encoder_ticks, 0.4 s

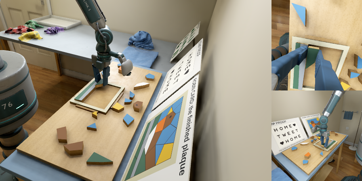R joints -47 40 113 0 27 129, 371 369 52, 0 0 -100, 99 13 0, 28. Torso joints 255. Camera 887 -199 554, -41 71 -58, 83 55 9
1511,2503,3329,2050,2359,3521,28,255

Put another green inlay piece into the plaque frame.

1509,2504,3329,2050,2357,3523,25,255
